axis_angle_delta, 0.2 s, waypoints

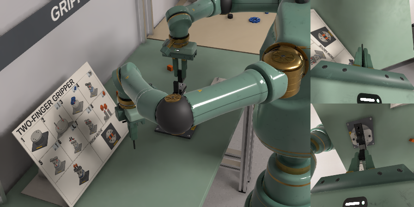R 425 -11 1059, 0 0 -100, 100 3 0, 17. L 463 307 1015, 0 0 -100, -73 68 0, 4. Base. Camera -87 1283 1923, 35 -74 -58, -92 -39 -6

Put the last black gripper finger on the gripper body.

right position: 0.2 0.5 -0.7; rotation: -0.11 0.00 -0.99 0.9; gripper: 0.0
left position: 0.0 0.0 0.0; gripper: 0.0
base: 0.0 0.0 0.0
